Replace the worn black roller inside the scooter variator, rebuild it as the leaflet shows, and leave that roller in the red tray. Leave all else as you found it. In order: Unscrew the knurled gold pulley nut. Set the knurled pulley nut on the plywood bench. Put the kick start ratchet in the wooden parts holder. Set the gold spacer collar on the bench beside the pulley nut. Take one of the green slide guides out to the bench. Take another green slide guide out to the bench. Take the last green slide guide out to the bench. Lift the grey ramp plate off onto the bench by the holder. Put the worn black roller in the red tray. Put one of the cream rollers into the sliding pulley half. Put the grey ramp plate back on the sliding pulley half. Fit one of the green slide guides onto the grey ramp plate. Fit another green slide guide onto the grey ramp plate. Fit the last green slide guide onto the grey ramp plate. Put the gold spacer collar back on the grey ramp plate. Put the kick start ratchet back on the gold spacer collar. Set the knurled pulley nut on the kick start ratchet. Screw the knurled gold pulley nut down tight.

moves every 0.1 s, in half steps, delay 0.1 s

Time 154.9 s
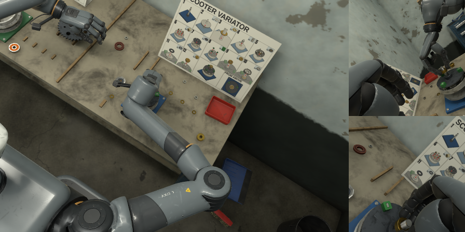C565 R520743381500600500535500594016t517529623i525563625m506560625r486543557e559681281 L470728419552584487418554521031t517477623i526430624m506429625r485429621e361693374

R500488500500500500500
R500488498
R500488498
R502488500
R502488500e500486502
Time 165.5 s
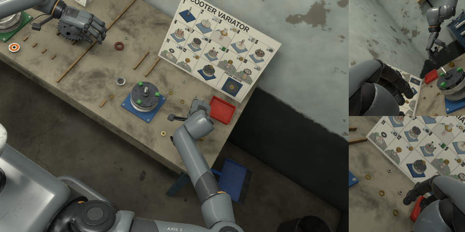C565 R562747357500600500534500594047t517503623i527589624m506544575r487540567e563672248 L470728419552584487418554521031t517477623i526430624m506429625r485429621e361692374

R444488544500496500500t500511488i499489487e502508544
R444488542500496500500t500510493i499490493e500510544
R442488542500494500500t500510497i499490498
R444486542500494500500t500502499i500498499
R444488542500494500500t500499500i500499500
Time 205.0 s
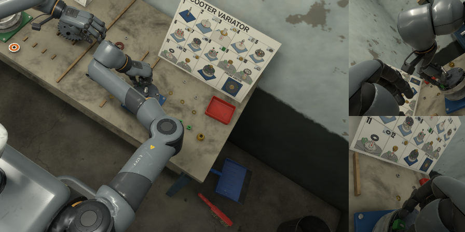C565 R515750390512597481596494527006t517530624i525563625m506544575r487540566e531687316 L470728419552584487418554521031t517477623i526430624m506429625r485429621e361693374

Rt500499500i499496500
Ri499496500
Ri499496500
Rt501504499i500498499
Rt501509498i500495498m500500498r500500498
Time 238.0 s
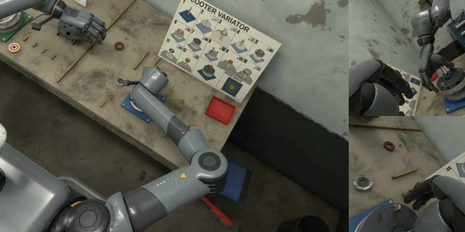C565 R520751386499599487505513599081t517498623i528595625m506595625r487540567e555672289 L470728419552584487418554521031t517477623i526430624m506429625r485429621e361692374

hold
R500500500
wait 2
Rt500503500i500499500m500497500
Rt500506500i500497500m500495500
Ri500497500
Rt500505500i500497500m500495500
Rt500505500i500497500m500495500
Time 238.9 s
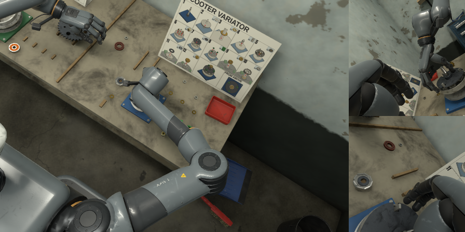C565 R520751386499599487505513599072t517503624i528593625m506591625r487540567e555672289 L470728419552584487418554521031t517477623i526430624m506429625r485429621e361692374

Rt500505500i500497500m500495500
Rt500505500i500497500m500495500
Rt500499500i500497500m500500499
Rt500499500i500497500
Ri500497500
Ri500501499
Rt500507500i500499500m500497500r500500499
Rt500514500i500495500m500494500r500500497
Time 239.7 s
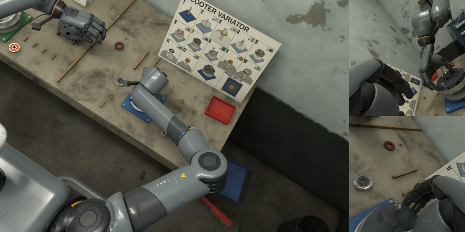C565 R520752386499599487505513599066t517505623i527588625m506588624r487540567e555672289 L470728419552584487418554521031t517477623i526430624m506429625r485429621e361692374

Rt501519499i499492500m500491499
Rr500500497
Rt501518499i499491500m500490499r500500497
Rr500500497
R500498500r500500497
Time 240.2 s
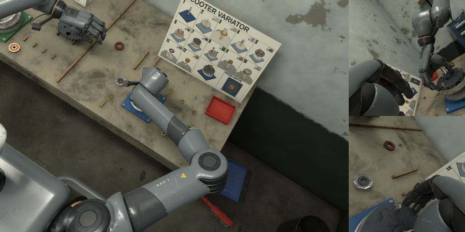C565 R520751386499599487505513599061t517508624i527587625m506587624r487540562e555672289 L470728419552584487418554521031t517477623i526430624m506429625r485429621e361692374

R500494500r500500497
R500492500
R500490500r500501498
R500490500
R500490500
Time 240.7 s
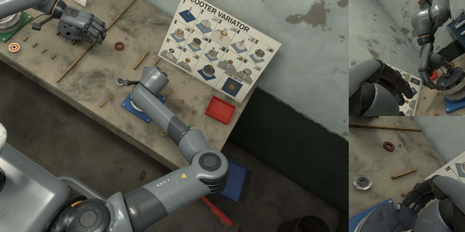C565 R520750386499599487505513599061t517508624i527586625m506586624r487541558e555672289 L470728419552584487418554521031t517477623i526430624m506429625r485429621e361692374

R500490500r500501499
R500490502
R500490502
R500490500
hold
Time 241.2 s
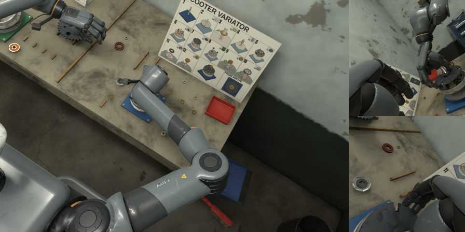C565 R520748386499599487505513599061t517508624i527586625m506586624r487542557e556671289 L470728419552584487418554521031t517477623i526430624m506429625r485429621e361692374

hold
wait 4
R500496500
R500494500
R500492500
R500488500
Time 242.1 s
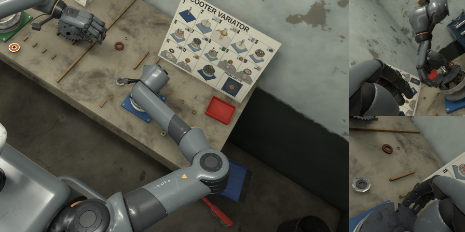C565 R520747386499599487505513599061t517508624i527586625m506586624r487542557e556670289 L470728419552584487418554521031t517477623i526430624m506429625r485429621e361692374

R500486500
R500486500
R500486500
R500486500
R498486500
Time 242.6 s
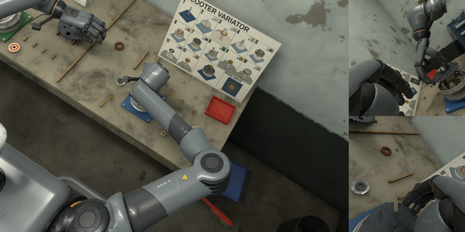C565 R520744386499599487505513599061t517508624i527586625m506586624r487542557e556669288 L470728419552584487418554521031t517477623i526430624m506429625r485429621e361692374

R498488498
R500488498
R500486500
R498486500
R498486500
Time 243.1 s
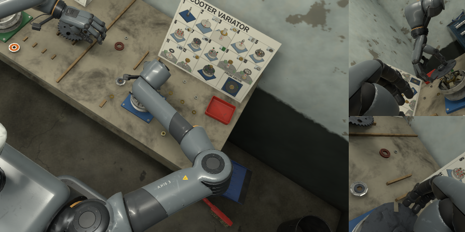C565 R520741386499599487505513599061t517508624i527586625m506586624r487542557e556667288 L470728419552584487418554521031t517477623i526430624m506429625r485429621e361692374

R500486500e498486502
R500486500
R500486498
R500488498
R500488500
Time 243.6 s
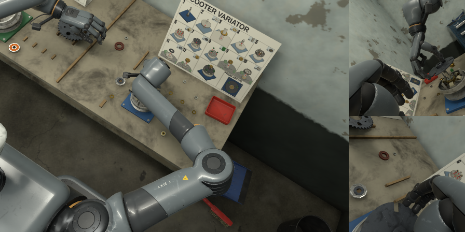C565 R520738386499599487505513599061t517508624i527586625m506586624r487542557e556665288 L470728419552584487418554521031t517477623i526430624m506429625r485429621e361692374

R500490500
R500492500
R500494500
hold
hold
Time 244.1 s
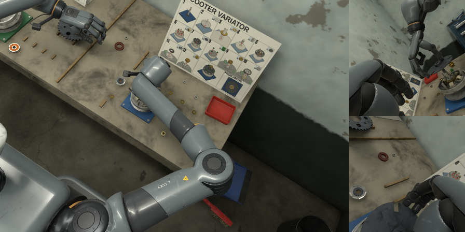C565 R520736386499599487505513599061t517508624i527586625m506586624r487542557e556664287 L470728419552584487418554521031t517477623i526430624m506429625r485429621e361692374

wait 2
R500498506500502500500 Le498508500
R501496514500504500500
R500496524498506500500
R499494532498506498500
R499498538500508498500
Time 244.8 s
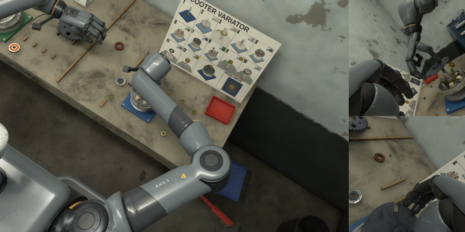C565 R520736390499599487508514599048t517516624i527582625m506581624r487542557e555665290 L470728419552584487418554521031t517477623i526430624m506429625r485429621e361693374

R499504542500512500500t501513497i499491499m500491499r500501499
R500500498500500500500t500511498i499491499m500491500 L500500500
Rt500509498i499491499m500491499
Rt500507498i499493499m500493499
Rt500506499i499493499m500493499
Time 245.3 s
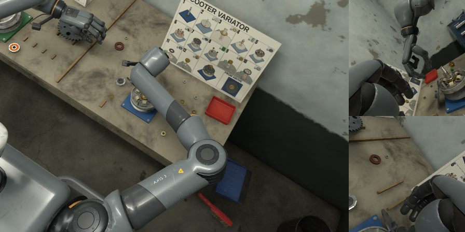C565 R520736393499599487511514598017t518535621i526569624m506568623r486543556e553666293 L470728419552584487418554521031t517477623i526430624m506429625r485429621e361693374

Rt500505499
Rt500504500i500496500m500496500
Rt499489504i500504502m500504503r500498508
Rt499493504i500500502m500500503r500497510
Rt499496503i500498501m500499502
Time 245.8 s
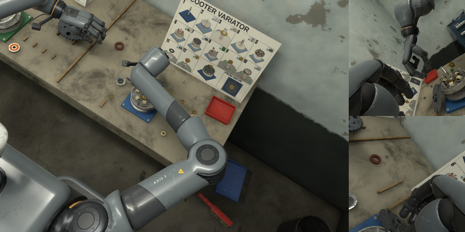C565 R520736393499599486511514598012t517536622i525565624m506564624r487541560e553666293 L470728419552584487418554521031t517477623i526430624m506429625r485429621e361693374

Rt500502501i500495500m500495500
Rt500505500i499494500m500494500
Rt500505500i500495500m500495500r500500501
Rt500505500i499494500m500495500
Rt500505500i499494500m500495500
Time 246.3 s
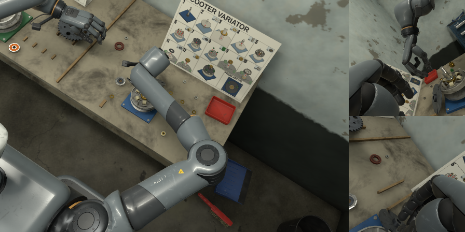C565 R520736393499599486511514598004t517538624i525558625m506558625r487540567e553666293 L470728419552584487418554521031t517477623i526430624m506429625r485429621e361693374

Rt500504500i499494500m500495500 L500500498
Rt500503499i500497499m500498499 L498500496 B502500500
Rt501510497i500494498m500495498r500500498 L495500492 B505500500
Rt502517493i499491496m500493496r500500497 L493500489 B507500500
Rt502518493i499490496m500492496r500500497 L491500485 B509500500
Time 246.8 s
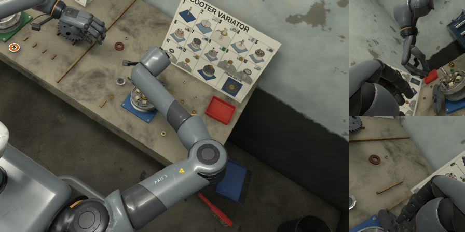C565 R521735394499599487511513599000t517543623i524553625m506552624r487540566e553666294 L470728418552584487418554521031t517477623i526430624m506429625r485429621e361693375

Rt502516494r500500497 L487500481 B511500500
Rm500494497r500500497 L486500479 B513500500
Rr500500497 L486500477 B514500500
Rr500500497 L486500475 B515500500
Rr500500497 L484500475 B515500500
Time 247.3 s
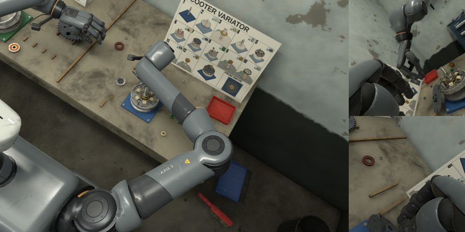C565 R524736400499599486511514598000t516545623i524553625m506551623r487540561e557666299 L470728418552584487418554521031t517477623i526430624m506429625r485429621e358691377

L484500473 B515500500
Rr500501498 L484500473 B515500500
L486500477e481482488 B515500500
Rr500501499 L488500479 B513500500
Rr500501499 L489500481 B511500500
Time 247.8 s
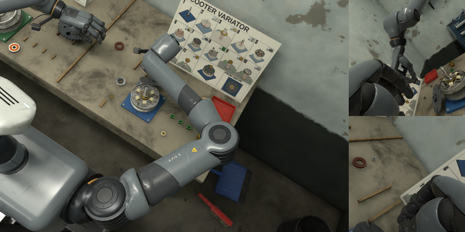C565 R528736407499599486511514598000t516545623i524553625m506551623r487541558e561666306 L470728419552584487418554521031t517477623i526430624m506429625r485429621e357688380

Rr500501499 L489498483 B509500500
Rr500501499 L491498485 B507500500
L495498492 B505500500
L498500496
hold
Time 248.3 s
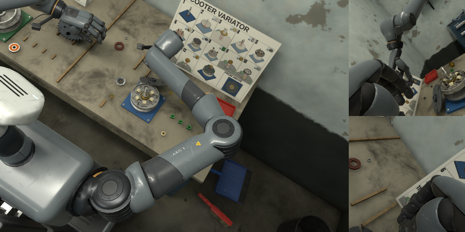C565 R531736410499599486511514598000t516545623i524553625m506551623r486542557e563666310 L470728419552584487418554521031t517477623i526430624m506429625r485429621e356685382

hold
hold
hold
hold
hold
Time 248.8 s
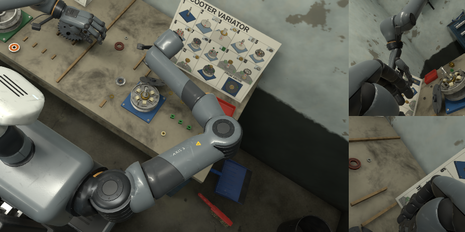C565 R531736410499599487511514598000t516545623i524553625m506551623r486542557e563666310 L470728419552584487418554521031t517477623i526430624m506429625r485429621e356685382

hold
hold
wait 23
R500502498498498502500t502512495i499493497m500497498
R502504498496494506500t501493501i501510502m500513503r500499503
R502506498493488509500t500466502i503529502m500533503r500500506
